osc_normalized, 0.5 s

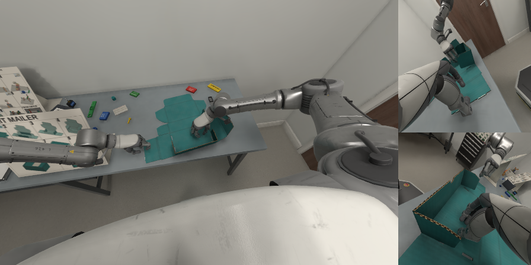R 512 -122 19, 0 -1 -100, -10 100 -1, 16, tips 16 35 134, 25 67 135, 6 67 135, -11 68 131. L 471 195 39, 2 -21 -98, -10 97 -21, 15, tips 16 -28 122, 18 -72 123, 7 -47 80, -11 -44 71. Base. Head -13 58. Camera 118 -15 682, 52 -12 -85, -23 -97 0

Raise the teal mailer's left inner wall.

[0.000, 0.000, 0.000, 0.000, 0.000, 0.000, 0.59, -0.006, -0.006, 0.000, 0.000, 0.009, 0.006, 0.000, 0.000, 0.000, 0.000, 0.000, 0.000, -0.005, -0.028, -0.210, 0.007, 0.009, -0.001, 0.70, 0.000, 0.000, 0.000, 0.000, 0.000, 0.000, 0.000, 0.000, 0.000, 0.000, 0.000, 0.000, 0.000, 0.000, 0.000, 0.000, 0.000]
